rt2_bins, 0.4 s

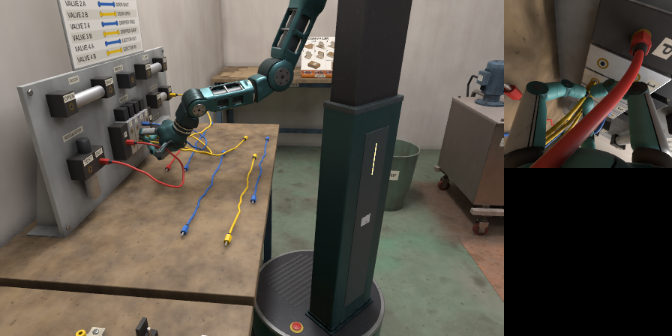R 349 475 907, 86 39 -33, 37 -3 93, 9, tips 0 -13 136, 11 6 137, -12 7 135. Base. Camera -689 864 1290, 71 -56 -42, -62 -78 -2

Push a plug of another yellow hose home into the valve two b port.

0 133 134 129 129 128 127 245 128 129 127 124 126 126 129 128 127 128 128 128
